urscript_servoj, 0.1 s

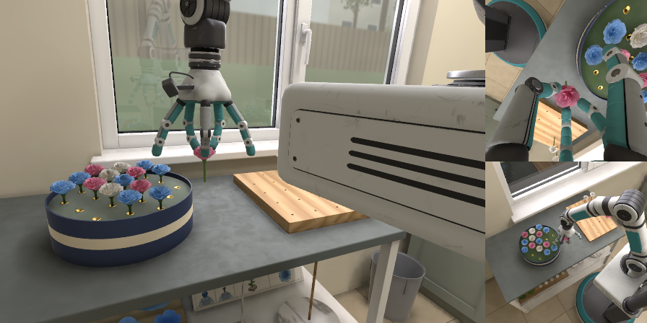R joints -12 21 122 -1 36 41, 493 88 216, 2 -1 -100, 88 -48 2, 38, tips 0 -26 147, 89 -29 145, 17 23 147, -16 22 146, -89 -29 145. Torso joints 767. Base. Camera 8 370 347, 76 -59 -28, -61 -79 3
servoj([-0.2034, 0.3681, 2.1325, -0.0130, 0.6240, 0.7151])
rq_move(193)
set_thumb([0.000, -0.026, 0.147])
set_index([0.089, -0.029, 0.145])
set_middle([0.017, 0.023, 0.147])
set_ring([-0.016, 0.022, 0.146])
set_little([-0.089, -0.029, 0.145])
set_torso([0.767])
set_base([0.000, 0.000, 0.0000])

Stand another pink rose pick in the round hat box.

servoj([-0.2854, 0.4108, 2.0458, 0.0019, 0.6750, 0.8114])
rq_move(217)
set_thumb([0.000, -0.019, 0.144])
set_middle([0.013, 0.016, 0.144])
set_ring([-0.012, 0.018, 0.144])
